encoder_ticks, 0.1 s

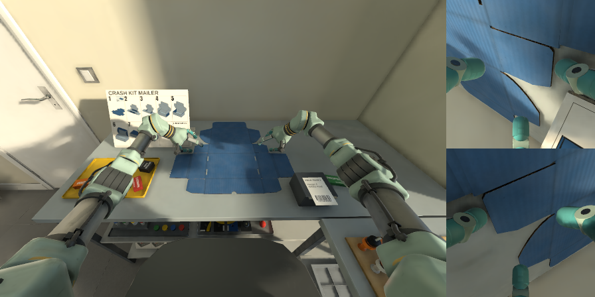R joints 70 30 -61 49 -115 74 120, 726 -233 887, 38 42 -82, 54 62 57, 72, tips 0 -43 146, 39 22 146, -39 22 146. L joints 60 20 -34 52 -134 86 106, 713 147 892, 34 -58 -74, -38 64 -67, 73, tips 0 43 146, 39 -22 146, -39 -22 146. Torso joints 367. Base. Head 0 42. Camera 110 0 1408, 74 0 -67, 0 -100 0
2840,2386,1353,2602,738,2892,3413,72,0,-43,146,39,22,146,-39,22,146,2729,2273,1660,2641,519,3032,3252,73,0,43,146,39,-22,146,-39,-22,146,367,0,0,2048,2047,2526

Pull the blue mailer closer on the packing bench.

2831,2397,1354,2634,733,2888,3435,75,0,-46,147,39,23,146,-39,23,146,2719,2277,1659,2668,515,3033,3270,75,0,46,147,39,-22,146,-39,-22,146,367,0,0,2048,2048,2525
